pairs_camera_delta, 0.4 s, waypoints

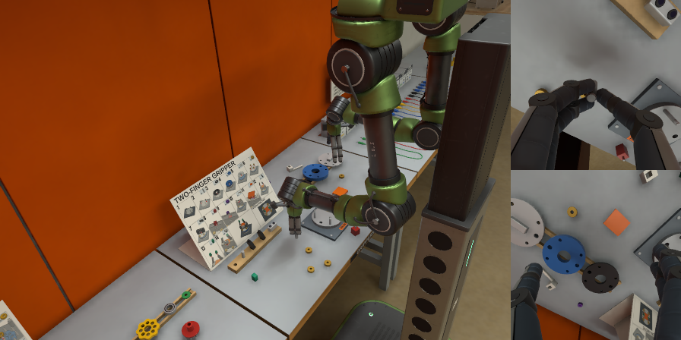R 327 -84 1665, 10 82 56, 9 55 -83, 126, tips 0 -75 146, 12 74 147, -12 74 147. L 148 213 1428, 10 83 55, 17 -56 81, 0, tips 0 8 146, 12 -9 147, -12 -8 146. Base. Camera 1883, -10 -82 -56

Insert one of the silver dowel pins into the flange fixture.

R: thumb thumb_x=+0 thumb_y=+0 thumb_z=+0 index index_x=+0 index_y=+0 index_z=+0 middle middle_x=+0 middle_y=+0 middle_z=+0 | L: position x=+90 y=-50 z=+70 rotation rx=+0.5 ry=+0.2 rz=-0.4 thumb thumb_x=+0 thumb_y=-4 thumb_z=-1 index index_x=+0 index_y=+3 index_z=-2 middle middle_x=+0 middle_y=+3 middle_z=-1 | base forward=+0 left=+0 turn_left=+0.0
